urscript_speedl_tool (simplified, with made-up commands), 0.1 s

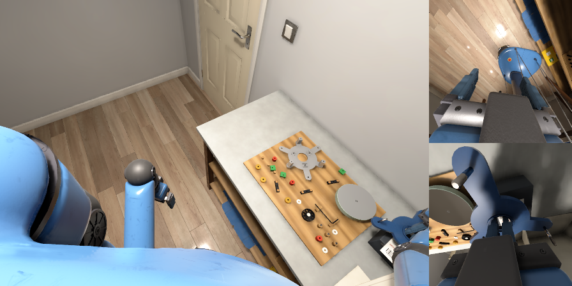R 675 753 129, -25 96 -14, 48 0 -88, 11. L -202 726 240, 0 100 0, 95 0 -31, 94. Base. Camera 881, 0 83 56, 100 0 0

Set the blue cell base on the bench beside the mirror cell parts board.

right: speedl(in_tool([0.000, 0.000, 0.000, 0.00, 0.00, 0.00]), a=5)
right: rq_move(184)
left: speedl(in_tool([0.000, 0.000, 0.000, 0.00, 0.00, 0.00]), a=5)
left: rq_move(0)
set_base([0.006, 0.008, 0.00])
